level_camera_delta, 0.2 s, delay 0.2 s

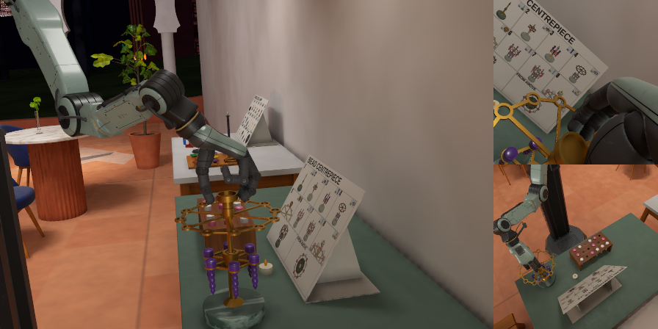R -58 303 990, 0 100 -1, 96 1 28, 55, tips 19 19 149, 31 93 150, 8 93 150, -13 48 79. Camera 594, -1 23 97, 100 5 0

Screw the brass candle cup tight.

R501499501501434501501t500500500m500500500r500501500
